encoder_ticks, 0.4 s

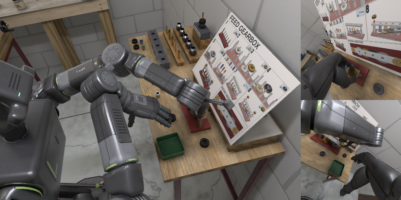R joints 117 15 -68 107 -104 111 -94, 437 9 210, 0 0 -100, 100 0 0, 96, tips 15 -12 123, 21 106 124, 4 106 125, -13 107 122, -28 104 102. L joints 119 4 -105 58 79 -102 108, 637 83 109, 0 0 -100, -50 -87 0, 14, tips 15 -26 124, 15 -67 126, 7 -45 62, -10 -42 56, -22 -42 51. Torso joints 183. Base. Camera 440 -418 782, 2 67 -74, 98 -14 -10
3383,2215,1274,3263,868,3310,978,96,15,-12,123,21,106,124,4,106,125,-13,107,122,-28,104,102,3404,2093,854,2712,2944,883,3278,14,15,-26,124,15,-67,126,7,-45,62,-10,-42,56,-22,-42,51,183,0,0,2048

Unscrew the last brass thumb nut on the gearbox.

3379,2215,1271,3264,865,3308,978,96,15,-12,123,21,106,124,4,106,125,-13,107,122,-28,104,102,3420,2198,863,2878,2906,1028,3107,22,15,-21,124,15,-73,125,7,-45,64,-10,-42,57,-22,-41,52,185,0,0,2048
